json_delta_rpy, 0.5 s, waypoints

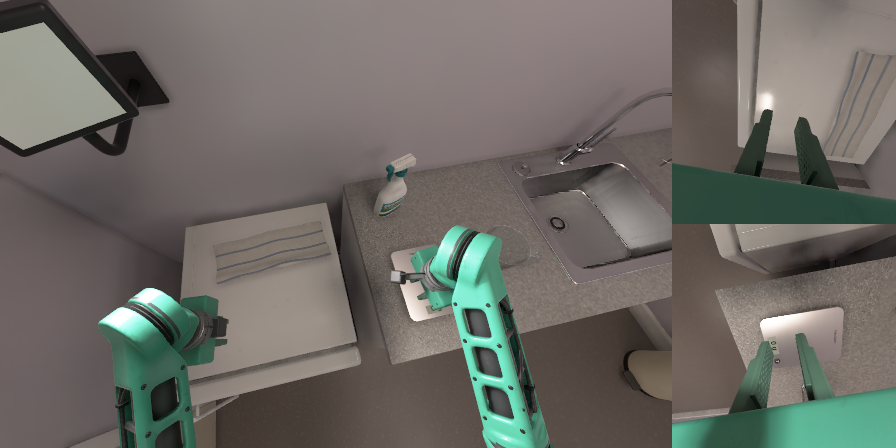R 330 -230 1091, 0 1 -100, 100 9 0, 30. L 330 230 1090, 0 0 -100, 100 -8 0, 30. Base. Head -12 64. Camera 260 -13 1679, 43 -9 -90, -21 -98 0

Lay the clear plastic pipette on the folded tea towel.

{"right": {"position": {"x": 0.0, "y": 0.0, "z": 0.1}}, "left": {"position": {"x": -0.1, "y": -0.1, "z": 0.4}}, "base": {"forward": -6.7, "left": -8.4, "turn_left": -0.8}}
